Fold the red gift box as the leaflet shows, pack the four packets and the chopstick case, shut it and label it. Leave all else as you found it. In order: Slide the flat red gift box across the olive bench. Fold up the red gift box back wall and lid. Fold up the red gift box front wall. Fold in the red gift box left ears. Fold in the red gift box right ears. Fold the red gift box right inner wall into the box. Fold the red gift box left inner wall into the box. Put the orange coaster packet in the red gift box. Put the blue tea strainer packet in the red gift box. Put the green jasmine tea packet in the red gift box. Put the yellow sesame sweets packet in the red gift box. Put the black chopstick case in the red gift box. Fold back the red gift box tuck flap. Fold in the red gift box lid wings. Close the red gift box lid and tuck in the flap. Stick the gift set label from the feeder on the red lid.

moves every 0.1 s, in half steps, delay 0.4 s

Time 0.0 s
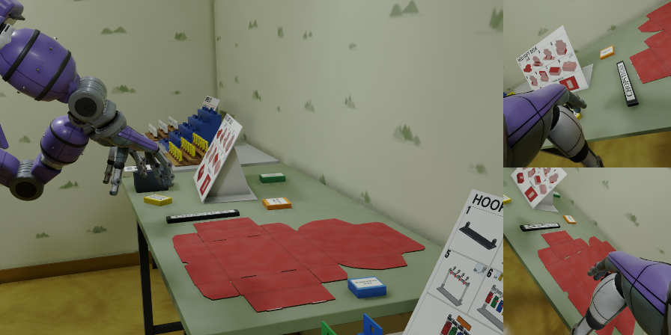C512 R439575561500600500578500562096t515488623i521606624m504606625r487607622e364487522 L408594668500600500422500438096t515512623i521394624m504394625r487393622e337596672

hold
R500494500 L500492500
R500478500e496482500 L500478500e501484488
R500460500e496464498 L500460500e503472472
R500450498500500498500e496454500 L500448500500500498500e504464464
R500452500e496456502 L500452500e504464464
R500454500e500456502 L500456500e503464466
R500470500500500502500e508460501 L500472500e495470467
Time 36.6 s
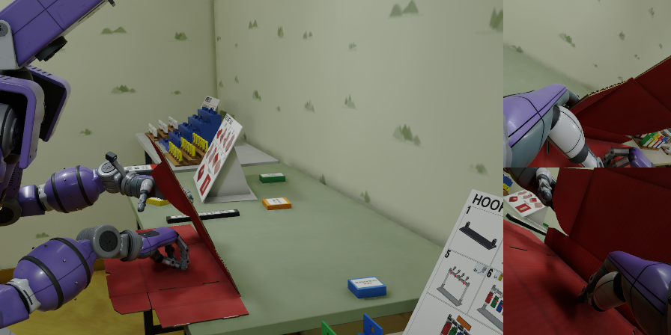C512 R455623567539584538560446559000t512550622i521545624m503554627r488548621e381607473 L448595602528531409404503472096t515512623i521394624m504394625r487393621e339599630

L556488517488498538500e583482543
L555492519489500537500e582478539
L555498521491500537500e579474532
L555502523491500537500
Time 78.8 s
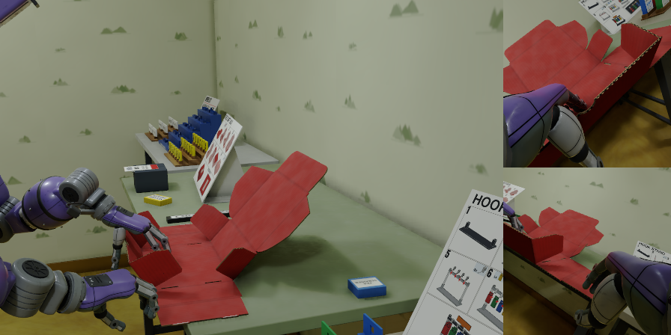C512 R443622496531585543574450544036t515521624i521572625m504573625r488573622e356566423 L433624576513599500401513500096t515513623i521395624m504393625r487393621e342607612

R527548521505486476500
R538534533505490483500
R545520539503494490500
R545508539
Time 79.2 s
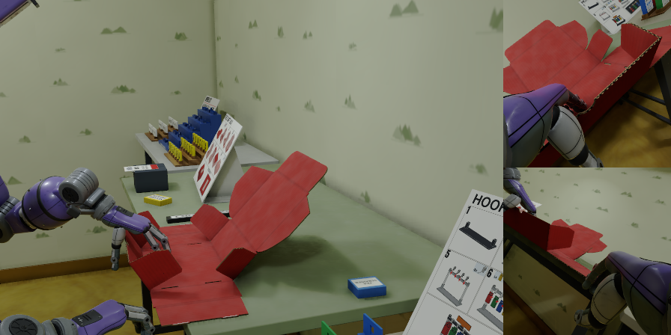C512 R444634494544574551555433549036t515521624i521573625m504573625r487573622e349587436 L434624576513599500401513500096t515512623i521395624m504393625r487393621e342607612

R535484523500496500500
R515458505500492500500 Lm501512503
R507440498498488501500 Lm503513503
R504434499497486503500 Lm503514503
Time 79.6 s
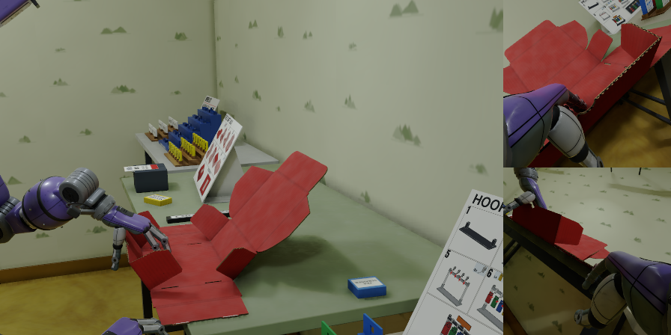C512 R453640501549566557543425550036t515521624i521573625m504572625r487573622e358595445 L434624576513599500401513500096t515513623i521395624m504392625r487393621e342607612

R509436505497484503500 Lm503515503
R514438508498482501500 Lm503516503
R514438515498482501500m499502501
R514436521497480503500 Lm502517503
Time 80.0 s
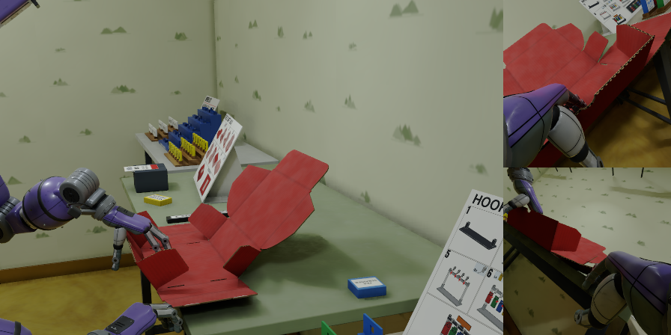C512 R456630503545567559540426554036t515521624i521573625m504572625r487573622e363588438 L434625577513599500401513499096t515512623i521394624m503390625r487393621e342607612

R512440529497478503500
R513444533498478501500 Lm501517503
R514450538498476501500m500503500e553476504 L497516503500510515500
R514456542495472503500e559482514 L502512507501522517500m501518502
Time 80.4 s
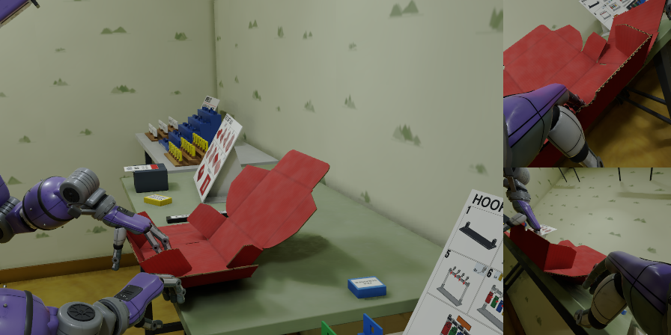C512 R457619505538568562535427559036t515521624i521573625m504571625r487573622e369581433 L434624577513599500401513499096t515512623i521394624m504391625r487393621e343607612

R514460542493470502500e563486521 L505512510502528521500
R516462543493470502500m500501500 L505512510502530521500
R511468545493472502500i500502501m500499500 L505514510502532521500
R506474548493476502500m500498500 L505514510504532522500m503511502
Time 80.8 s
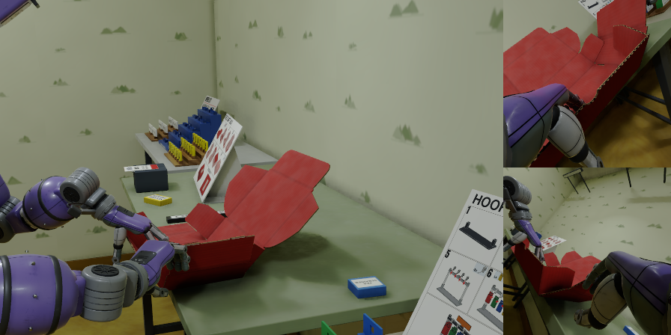C512 R460606513524571567523429567036t515521624i521572625m504573625r487573622e384572432 L434624577512599501401512504096t515512623i521394624m504393625r487393621e344606614

R504478549494480500500i500502501 L505514510504532522500t499499500m503509503
R504482549496482501500 L503514509504532522500m504506503
R503490551494480500500 L503516509504532522500m504503503
R505498554489476501500i500502500 L503516509504532522500m504500502
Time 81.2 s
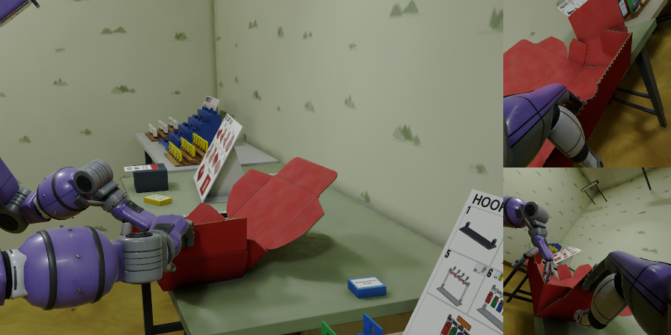C512 R461598522509574566509433574037t515521624i521571625m504574625r487573622e396571438 L436623579504600502403504525096t516513623i521394624m503400625r487393621e351601620

R507504552487476500500i500503500 L500518508502524520500m504497502
R509506553486476498500 L497520503m504494502
R511516547482476497500 Lm503492502
R513526540480480496500 Lt499500500m503490501
